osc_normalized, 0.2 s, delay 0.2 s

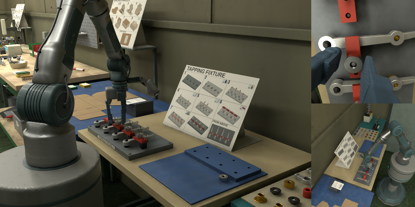R 437 231 69, -1 0 -100, 88 -47 -1, 35. Base. Camera -344 -984 560, 60 75 -28, 78 -63 -3

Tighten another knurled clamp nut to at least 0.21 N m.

[-0.013, 0.043, 0.000, 0.013, -0.004, 0.684, 0.22, 0.000, 0.000, 0.000]
